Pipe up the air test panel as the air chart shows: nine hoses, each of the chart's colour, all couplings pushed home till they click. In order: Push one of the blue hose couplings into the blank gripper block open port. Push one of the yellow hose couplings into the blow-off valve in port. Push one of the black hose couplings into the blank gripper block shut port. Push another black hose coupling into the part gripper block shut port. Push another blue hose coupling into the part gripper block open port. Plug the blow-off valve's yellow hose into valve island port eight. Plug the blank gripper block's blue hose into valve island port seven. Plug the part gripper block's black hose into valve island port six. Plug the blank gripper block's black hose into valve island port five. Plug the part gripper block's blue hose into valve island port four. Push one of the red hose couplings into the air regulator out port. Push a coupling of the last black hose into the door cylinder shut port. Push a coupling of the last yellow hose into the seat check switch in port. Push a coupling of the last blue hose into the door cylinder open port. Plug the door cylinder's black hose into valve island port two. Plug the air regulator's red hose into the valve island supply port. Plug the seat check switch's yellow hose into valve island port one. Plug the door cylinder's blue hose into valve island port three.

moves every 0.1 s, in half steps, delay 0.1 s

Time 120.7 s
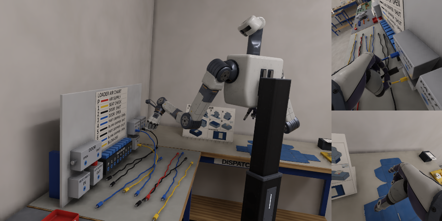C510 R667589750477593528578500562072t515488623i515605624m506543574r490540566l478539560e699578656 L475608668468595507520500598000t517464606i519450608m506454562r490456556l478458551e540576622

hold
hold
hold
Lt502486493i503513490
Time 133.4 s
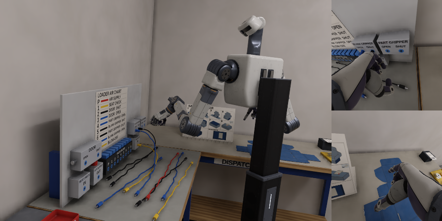C510 R668589750477593528578500562072t515488623i515605624m506543574r490540566l478539560e699578656 L492607692493594533598501519018t517476606i517430608m507456574r490460566l479461559e535580600

L495604509498570499500e458486436
L495618506497564500500
L495618503497550500500
L496596499500528500500
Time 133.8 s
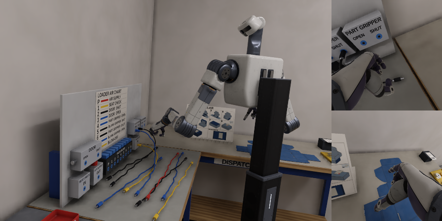C510 R667589750477593528578500562072t515488623i515605624m506543574r490540566l478539560e699578656 L492625694507595530597500477018t517476606i517430608m507456574r490460566l479461559e529578592

L497564497
L498530499
hold
hold
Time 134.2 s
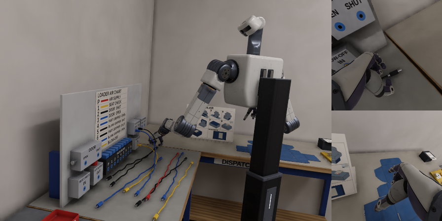C510 R667589750477593528578500562072t515488623i515605624m506543574r490540566l478539560e699578656 L491639694511595529594500465018t517476606i517430608m507456574r490460566l479461559e529578591

hold
hold
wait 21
L497520503t500495500i500505500
L495538503
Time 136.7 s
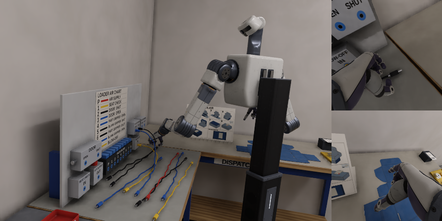C510 R668589750477593528578500562072t515488623i515605624m506543574r490540566l478539560e699578656 L491639694511595529594500465018t517476606i517430608m507456574r490460566l479461559e529578592

L495544503i500505500
L497534500i500503500
L500520500t500499500
Lt500498500
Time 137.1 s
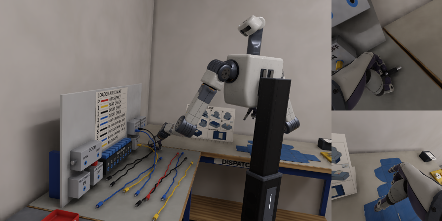C510 R667589750477593528578500562072t515488623i515605624m506543574r490540566l478539560e699578656 L490647695511595529594500465010t517471606i518436608m507456574r490460566l479461559e531579594

Lt501498499i501505498r500500499
Lt501493497i502510496m500500497r500500497l500500498
Lt501490495i502511494l500500497
Lt500502502i499496502m500500501r500500501l500500501
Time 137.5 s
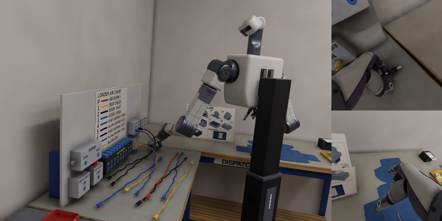C510 R668589750477593528578500562072t515488623i515605624m506543574r490540566l478539560e699578656 L490647695511595529594500465002t518466604i519443605m507456572r490460564l479461558e531579595

Lt499505503i498491504l500500502
Lt499507503i498490504
Lt499505502i499496501
hold
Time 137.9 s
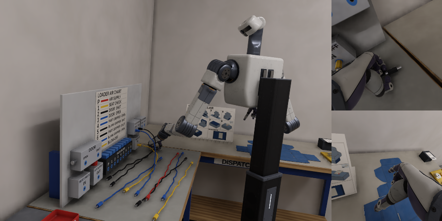C510 R668589750477593528578500562072t515488623i515605624m506543574r490540566l478539560e699578656 L490647695511595529594500465009t518469606i517435608m507457574r490460566l479461559e531579595

hold
Li500501500
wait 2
Li500501500
L500502500
hold
Lt500501501
hold
L501500498t500500501
L501498498
L500490500
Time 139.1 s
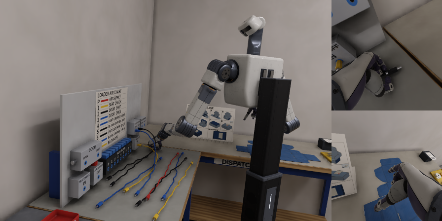C510 R668589750477593528578500562072t515488623i515605624m506543574r490540566l478539560e699578656 L490647695511595529594500465009t518470607i518436608m507457574r490460566l479461559e531579595

L500482500t499500500
L500472500t500499499
L501466498
L500454500e484492488
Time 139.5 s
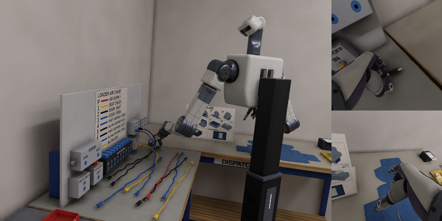C510 R668589750477593528578500562072t515488623i515605624m506543574r490540566l478539560e699578656 L490642694510595529594500466008t517470607i518436608m507457574r490460566l479461559e530579593

L502456501e482492490
L500472503
hold
L500500500
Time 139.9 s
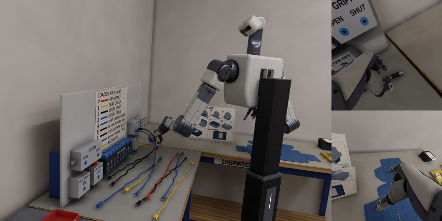C510 R668589750477593528578500562072t515488623i515605624m506543574r490540566l478539560e699578656 L491636694510595529594500466008t517469607i518436608m507457574r490460566l479461559e528578591

L500500500
hold
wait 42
L499526502
L496552502500502500500
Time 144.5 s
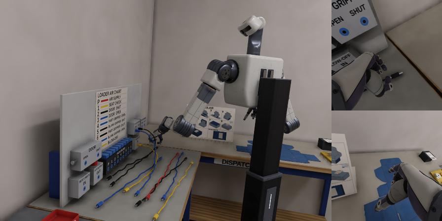C510 R668589750477593528578500562072t515488623i515605624m506543574r490540566l478539560e699578656 L491636695511595529594500465008t517469607i518436608m507457574r490460566l479461559e528578591

L497562500
L497546500
L500526500
L500510500500500500500
